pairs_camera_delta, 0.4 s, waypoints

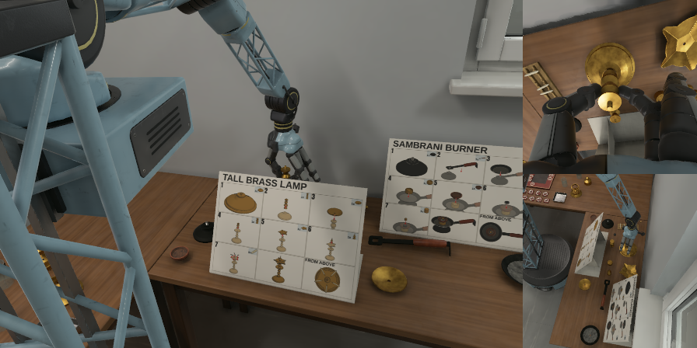R 85 4 1314, 8 86 51, 84 22 -50, 26, tips 0 -26 175, 30 103 173, 0 23 177, -30 99 175. Camera 805, -7 -86 -50

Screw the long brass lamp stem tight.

position x=-1 y=+2 z=+1 rotation rx=+1.6 ry=+19.4 rz=+11.3 grip=-14 thumb thumb_x=+0 thumb_y=+13 thumb_z=-4 index index_x=+0 index_y=+6 index_z=-3 middle middle_x=+0 middle_y=-20 middle_z=-7 ring ring_x=+0 ring_y=+0 ring_z=+0
